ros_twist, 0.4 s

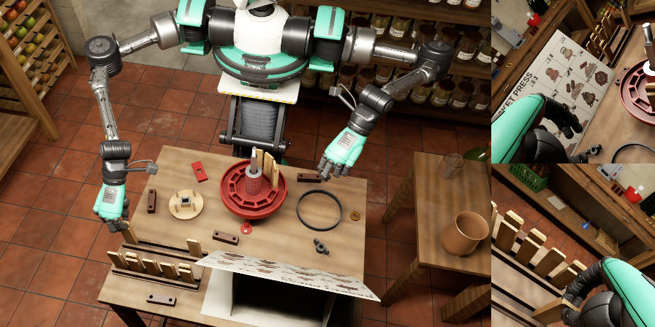R 632 -264 144, 0 0 -100, 100 0 0, 3, tips 15 38 124, 23 56 125, 7 56 125, -10 40 60, -21 40 54. L 424 271 275, 1 0 -100, -85 52 -1, 25, tips 15 -27 125, 24 -67 126, 6 -67 126, -10 -40 66, -22 -39 60. Base. Camera 1075 179 1146, -58 -12 -81, -21 98 0

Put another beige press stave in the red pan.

right_twist: {linear: {x: -0.056, y: 0.121, z: 0.094}, angular: {x: 0.02, y: 0.00, z: 0.38}}
right_gripper: {position: 0.000}
right_thumb: {thumb_x: 0.000, thumb_y: 0.000, thumb_z: 0.000}
right_index: {index_x: 0.000, index_y: 0.000, index_z: 0.000}
right_middle: {middle_x: 0.000, middle_y: 0.000, middle_z: 0.000}
right_ring: {ring_x: -0.001, ring_y: 0.003, ring_z: -0.007}
right_little: {little_x: -0.001, little_y: 0.001, little_z: -0.005}
left_twist: {linear: {x: 0.000, y: 0.000, z: 0.000}, angular: {x: 0.00, y: 0.00, z: 0.00}}
left_gripper: {position: 0.026}
left_thumb: {thumb_x: 0.000, thumb_y: 0.000, thumb_z: 0.000}
left_index: {index_x: 0.000, index_y: 0.000, index_z: 0.000}
left_middle: {middle_x: 0.000, middle_y: 0.000, middle_z: 0.000}
left_ring: {ring_x: 0.000, ring_y: 0.000, ring_z: 0.000}
left_little: {little_x: 0.000, little_y: 0.000, little_z: 0.000}
cmd_vel: {linear: {x: 0.000, y: 0.000}, angular: {z: 0.000}}
